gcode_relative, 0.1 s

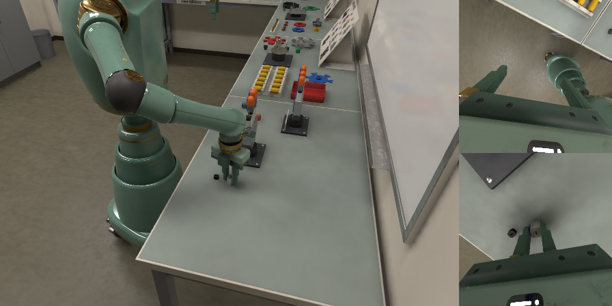R 431 -380 26, 0 1 -100, 87 -49 0, 21. L 292 437 304, 0 0 -100, 0 -100 0, 110. Base. Camera 491 -1131 711, -7 79 -61, 100 8 0

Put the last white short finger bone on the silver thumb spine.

T1 G91 G1 X0.2 Y0.0 Z11.8 A0.0 B0.0 C0.0 S0.4
